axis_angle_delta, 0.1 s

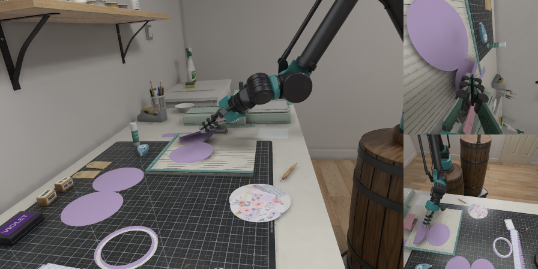R 672 560 75, 73 38 -57, 61 1 79, 1. Camera -149 1057 395, 81 -48 -34, -53 -84 -9

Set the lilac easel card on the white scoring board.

position: -0.7 -0.6 -1.5; rotation: -0.69 0.72 -0.07 0.4; gripper: 0.0
